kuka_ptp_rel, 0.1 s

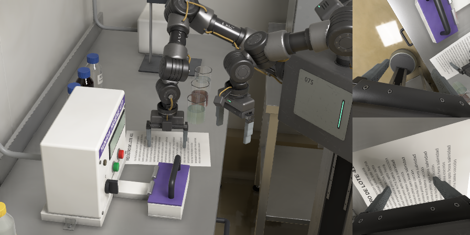R joints -52 139 34 115 -53 14 104, 474 -358 19, 0 0 -100, -78 62 0, 110. L joints 148 -14 -129 91 -30 54 -155, 453 -62 218, 0 0 -100, 0 -100 0, 110. Torso joints 684. Camera 1494 998 1135, -53 -68 -51, -80 60 3

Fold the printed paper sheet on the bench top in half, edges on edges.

R: PTP_REL {A1 -0.76, A2 0.09, A3 -0.13, A4 -0.46, A5 0.41, A6 -0.35, A7 -0.26}
L: PTP_REL {A1 -0.16, A2 -0.17, A3 -0.14, A4 -0.34, A5 0.01, A6 0.16, A7 -0.11}
